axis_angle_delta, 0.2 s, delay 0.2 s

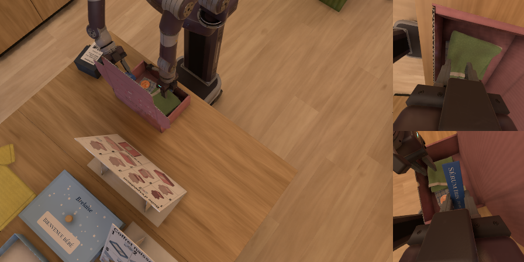R 462 28 148, 12 68 -72, 99 -17 0, 29. L 378 195 73, 7 0 -100, 100 0 7, 36. Base. Camera 864 704 1355, -31 -20 -93, -63 78 4

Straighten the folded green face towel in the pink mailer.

right position: 0.0 0.0 0.0; gripper: 2.3
left position: 0.8 0.4 4.7; rotation: 0.08 1.00 0.00 2.8; gripper: 3.2
base: 0.0 0.0 0.0
